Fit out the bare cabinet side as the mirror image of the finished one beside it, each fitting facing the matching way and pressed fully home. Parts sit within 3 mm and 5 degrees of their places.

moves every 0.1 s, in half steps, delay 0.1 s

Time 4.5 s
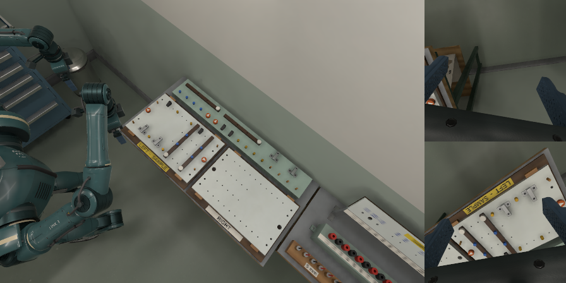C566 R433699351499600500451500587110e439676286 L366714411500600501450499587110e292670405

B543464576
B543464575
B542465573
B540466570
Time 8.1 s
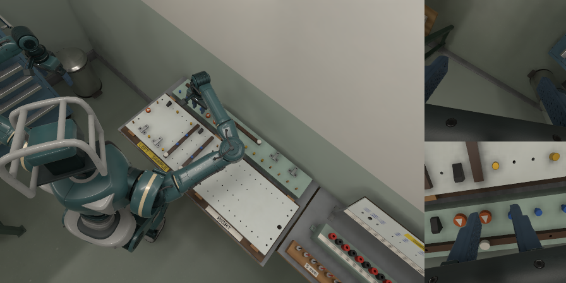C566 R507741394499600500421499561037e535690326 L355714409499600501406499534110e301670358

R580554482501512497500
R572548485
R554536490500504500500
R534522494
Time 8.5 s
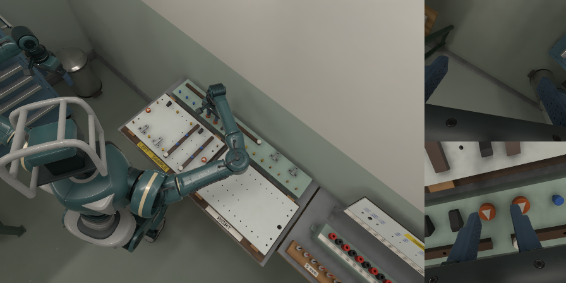C566 R523752391500600500425500566037e540697318 L355714409499600501406499534110e301670358

R517510496
hold
hold
hold
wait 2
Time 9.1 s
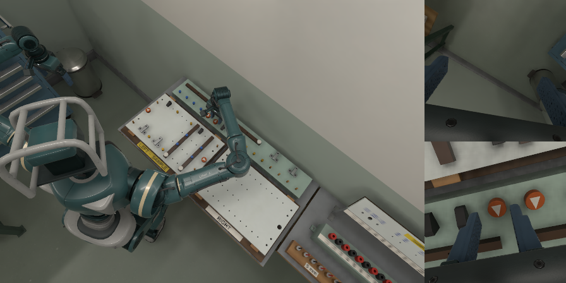C566 R526754390500600500425500567037e541699316 L355714409499600501406499534110e301670358

R498498501
hold
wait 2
R499510503
R497520502
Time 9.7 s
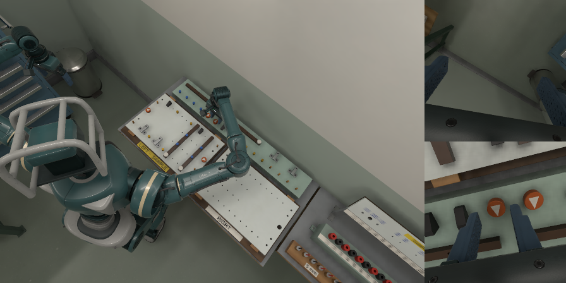C566 R526754390500600500425500567037e541699317 L355714409499600501406499534110e301670358

R498526501
R500526500
R500520500
R500514500
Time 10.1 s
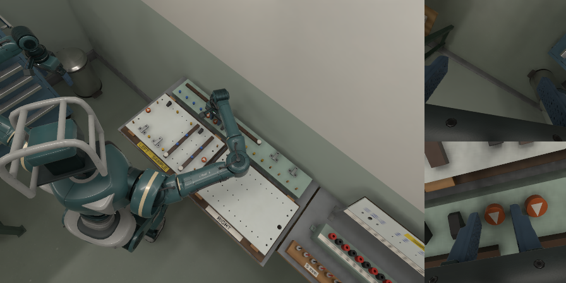C566 R526759391500600500425500567037e541700317 L355714409499600501406499534110e301670358

R500508500
hold
hold
R500500500500500500463
hold
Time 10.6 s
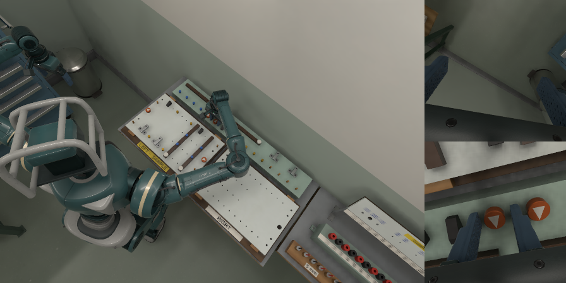C566 R526761391500600500425500567037e541701317 L355714409499600501406499534110e301670358

hold
hold
hold
hold
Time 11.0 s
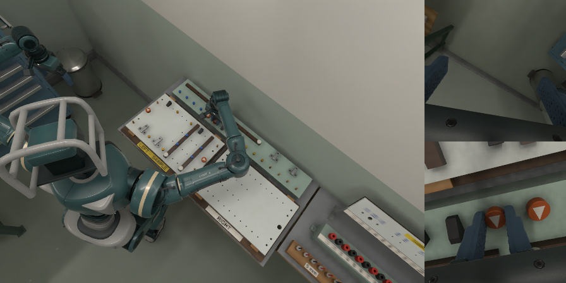C566 R526761391500600500425500567023e541701317 L355714409499600501406499534110e301670358

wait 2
R502476499
R504454492
R520454462500504500500
R537468431500508500500
R551484412500516500500
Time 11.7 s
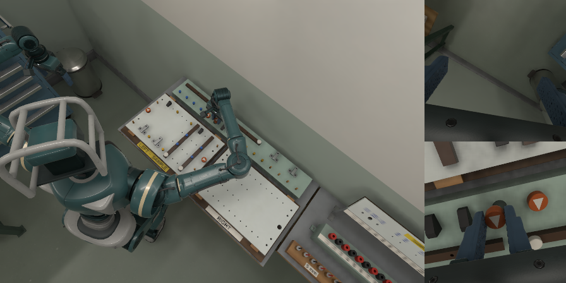C566 R527753387500600500426500567023e542699313 L355714409499600500406499534110e301670358

R552494406498526501500
R551500407498534501500
R548500411498538501500
R548502414500538500500
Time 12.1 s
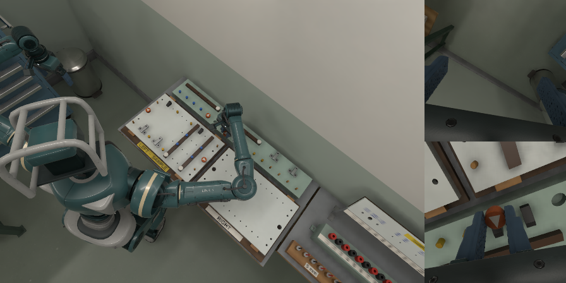C566 R540751365500600501442499582023e546704288 L355714409499600500406499534110e301670358

R549502416500538500500
R548500414498538501500
R548500414498538501500
R548500414499538498500
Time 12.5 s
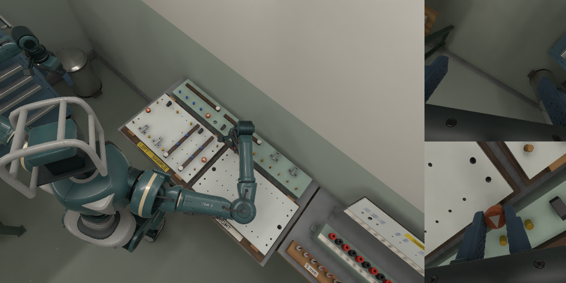C566 R550751347500600500468499595023e544710271 L355714409499600500406499534110e301670358

R546502415499538498500
R546502415498538501500
R548502414498536501500e475530449
R548500414500536500500
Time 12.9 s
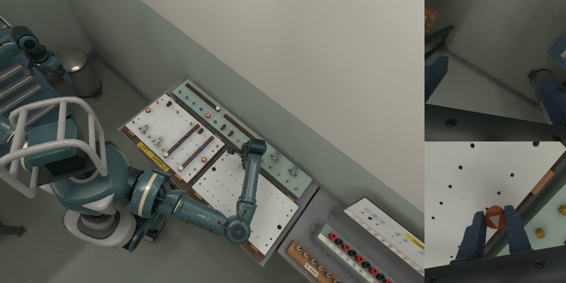C566 R559751331500600500493500600023e540714260 L355714409499600500406499534110e301670358

R546500415500538500500
R546502415498538501500e473500453
R547502417498538501500e472486456
R549500416499538498500e475474459
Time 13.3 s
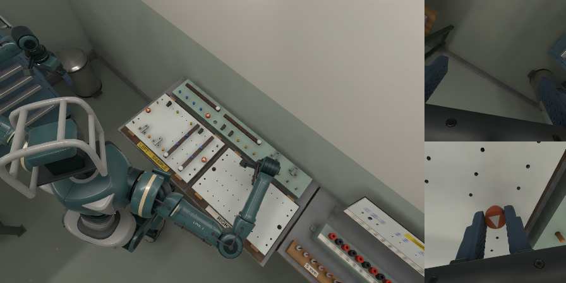C566 R570751312499600500521500598023e534719250 L355714409499600501406499534110e301671358

R549500416499538498500e473470460
R546500415500538500500e479474469
R546498415500536500500e482478474
R549500408499534498500e483478482
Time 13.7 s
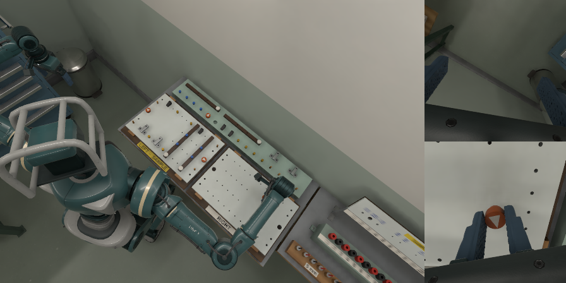C566 R580751294499600500548500588023e529713242 L355714409499600501406499534110e301670358

R552502406499530498500e485484486
R550504410500520500500e494494495
R545508421500510500500
R530518448
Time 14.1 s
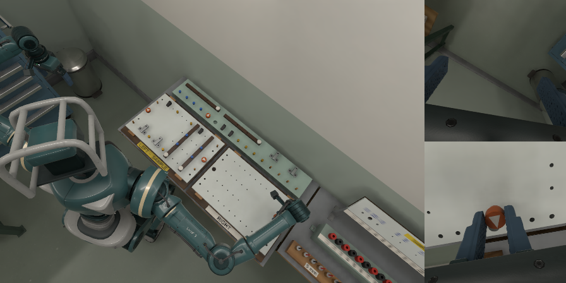C566 R591751274500600500566500575023e526710239 L355714409499600500406499534110e301671358

R515526475
R504518492499500498500
hold
hold
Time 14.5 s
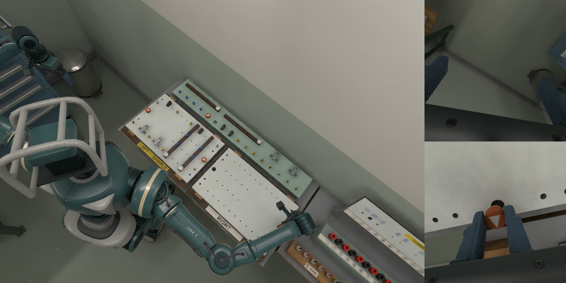C566 R596755267500600500567500574023e526710239 L355714409499600501406499534110e302670358

hold
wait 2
R501502502
hold
hold
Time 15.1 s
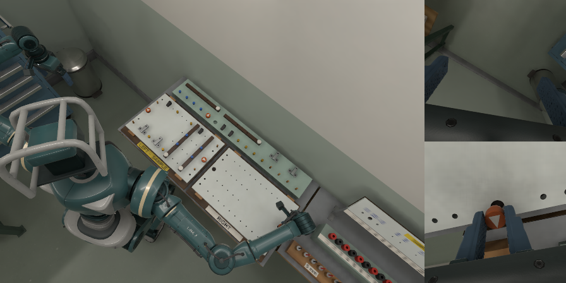C566 R596756267500600500567500574023e526710239 L355714409499600501406499534110e302670358

hold
R504510499
R507520500
R504522502
R501516502
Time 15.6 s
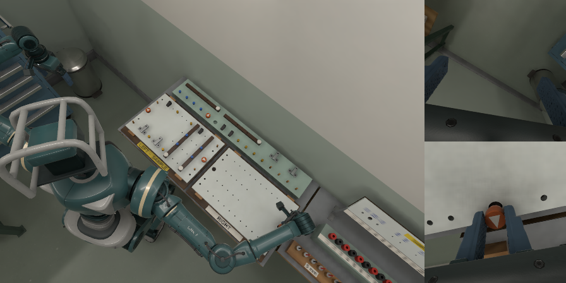C566 R597758267500600500567500574023e527710240 L355714409499600501406499534110e302670358

R500512500
R500512500
R500512500
R500512500
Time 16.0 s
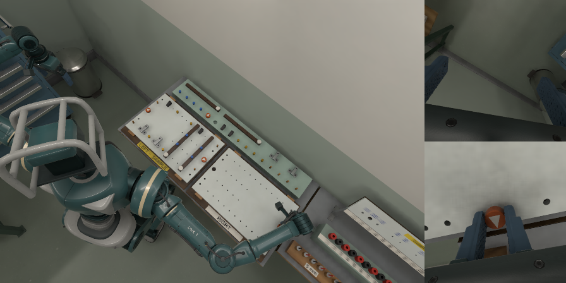C566 R597762267500600500567500574023e527710240 L355714409499600501406499534110e302670358

R500510500
R500508500
hold
hold
R500504500
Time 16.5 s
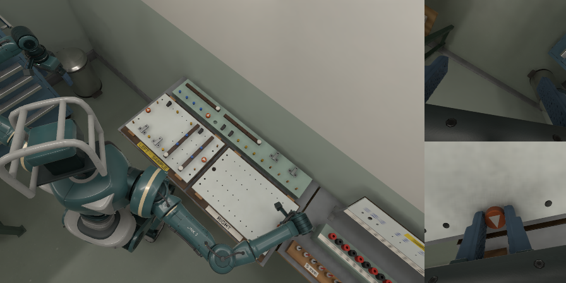C566 R597762267501600500567500574023e527710240 L355714409499600501406499534110e301670358

R500500500501500502515
R500500500500500500508
R500500500500500500500
hold
R500496500
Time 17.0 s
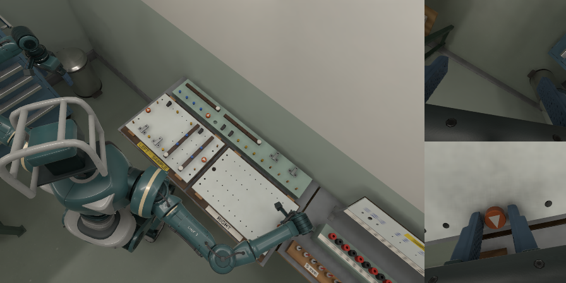C566 R597762267500600500567500574031e526710239 L355714409499600501406499534110e302671358

R501476502e501502502
R497458507500500500497e502498503
R485456539500500500507e502500503
R473466574
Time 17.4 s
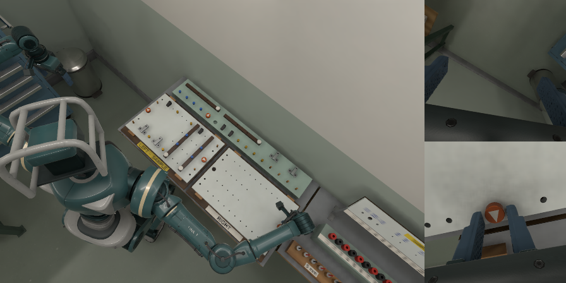C566 R596758268500600500567500574028e527710240 L355714409499600501406499534110e301670358

R465482597
R461496602
R462500604
R463500605502500499500
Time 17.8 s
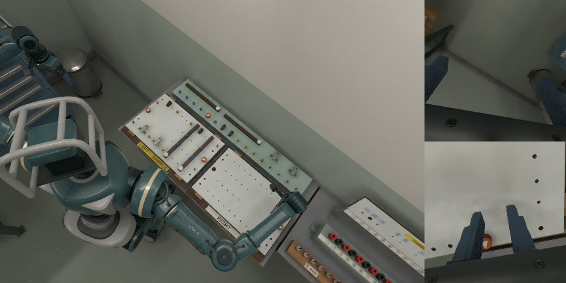C566 R589753286500600500567500574028e529710242 L355714409499600501406499534110e301670358

R461500606
R460500605e530510540
R460500605
R463500605502500499500
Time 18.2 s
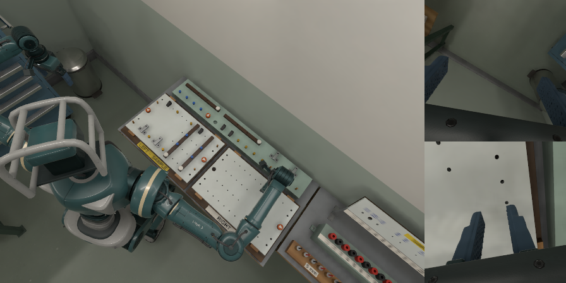C566 R580753312501600500567499574028e536711253 L355714409499600501406499534110e301670358

R462502604
R462500604503498501500
R460500605503498501500
R460500605502500499500
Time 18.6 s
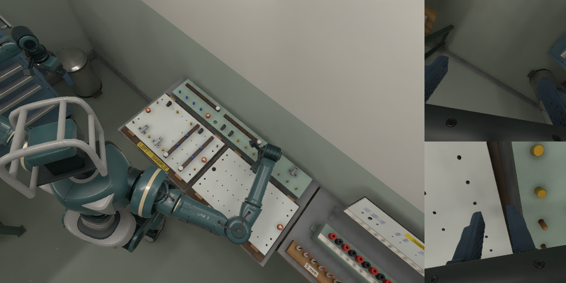C566 R572753332501600501567498574028e541711263 L355714409499600501406499534110e301670358

R461502606
R463502605502500499500
R467500605
R473498606
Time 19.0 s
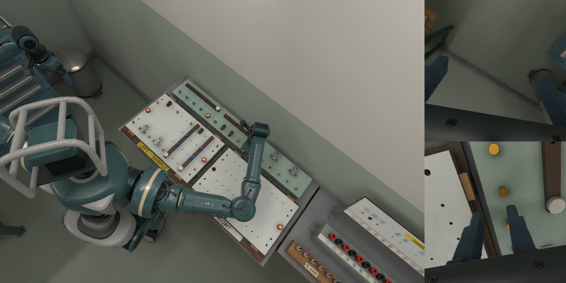C566 R564754355502600502567497574028e546711281 L355714409499600501406499534110e301670358

R482500602e499494595 Le499500498
R493500592
R499498569
R502500545
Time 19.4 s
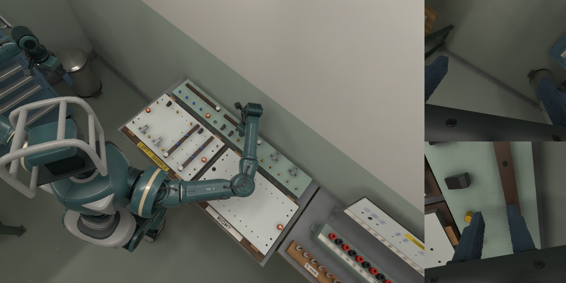C566 R559754376502600502567497574028e546711302 L355714409499600501406499534110e301670358

R502500521
R502500506
hold
hold
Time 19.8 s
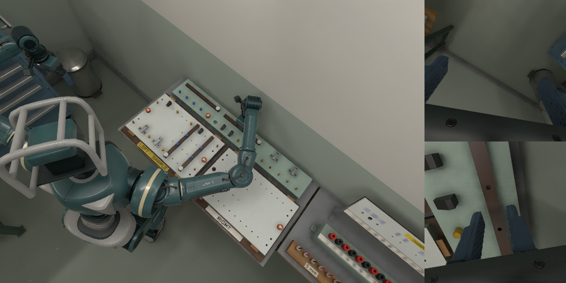C566 R560754382502600502567497574028e545711308 L355714409499600501406499534110e301670358

R500510500
R500520500
R502526499
R502526499
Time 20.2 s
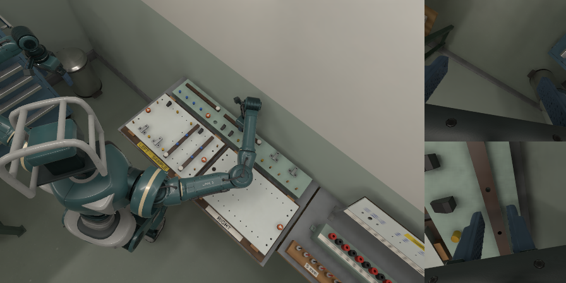C566 R560757382502600502567497575028e545711308 L355714409499600501406499534110e301670358

R500520500
R500514500
hold
R500502500
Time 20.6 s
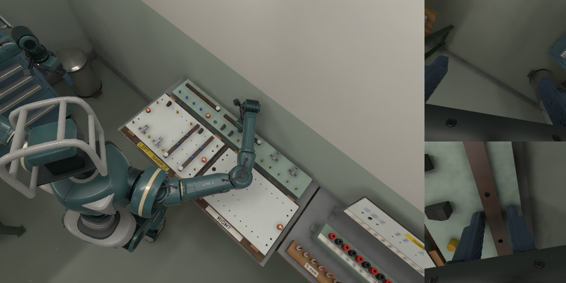C566 R560761382502600502567497575028e545713308 L355714409499600501406499534110e301670358

R500500500500500500471
hold
hold
hold
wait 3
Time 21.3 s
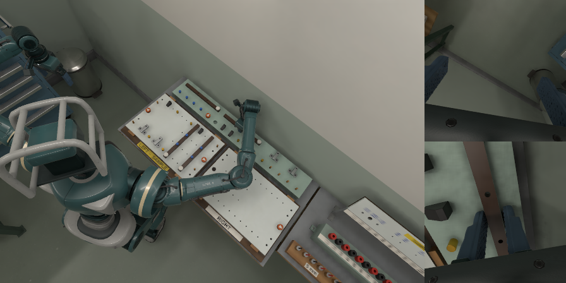C566 R560761382502600502567497575017e545713308 L355714409499600501406499534110e301670358

hold
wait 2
R500478500
R498458494
R496452466
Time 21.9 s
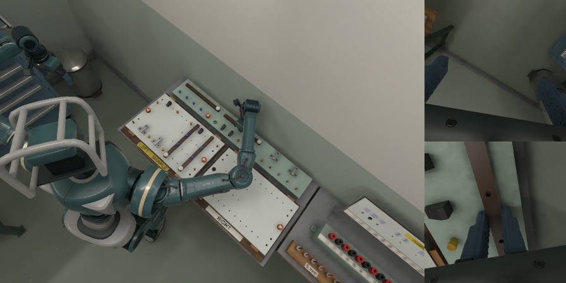C566 R560758382502600502567497575016e545711307 L355714409499600501406499534110e301670358

R495464433500502500500
R495480419500510500500
R495492421501520502500
R495500436499530503500
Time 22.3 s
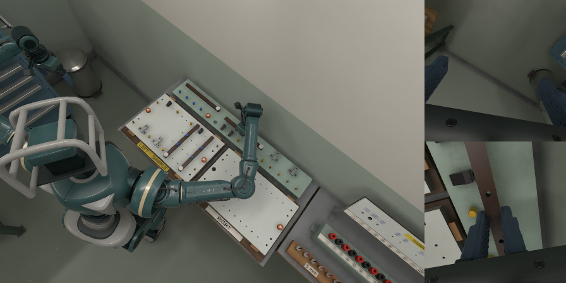C566 R559751370503600503569496572016e546711296 L355714409499600501406499534110e301670358

R496502447498536501500
R496500455498538501500
R494500456500536500500
R495500457500536500500
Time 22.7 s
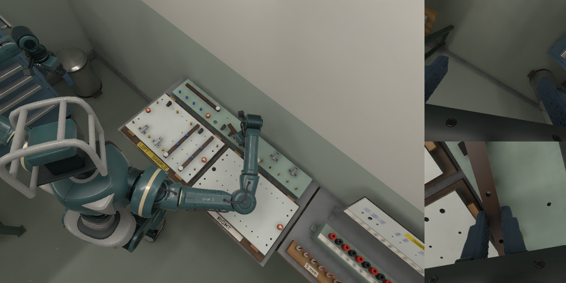C566 R558751358503600502585497553016e546711284 L355714409499600500406499534110e301670358

R497500456500536500500
R497500456499538503500
R496500455499538503500
R495500457498536501500
